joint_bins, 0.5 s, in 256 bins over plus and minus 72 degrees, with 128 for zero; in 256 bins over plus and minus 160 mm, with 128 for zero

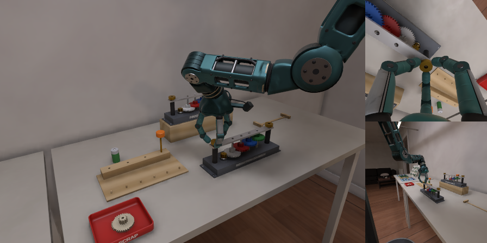R joints -39 16 78 -37 -111 -70, 397 177 906, 0 0 -100, -19 98 0, 26, tips 0 -21 152, 19 11 152, -18 11 151. Torso joints 836. Base. Camera -151 546 1257, 83 -39 -40, -44 -90 -3

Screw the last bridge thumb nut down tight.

126 119 141 123 150 94 48 128 127 128 128 128 128 129 127 128 128 128 128 128
